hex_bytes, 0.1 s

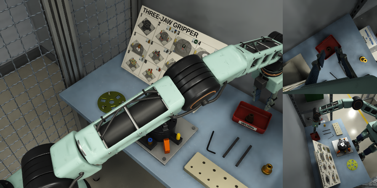R 441 727 631, 21 97 13, 53 0 -85, 40. Base. Camera 867, 0 74 67, 100 -1 0

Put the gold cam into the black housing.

76D8F97AE81279B803AD7800800800
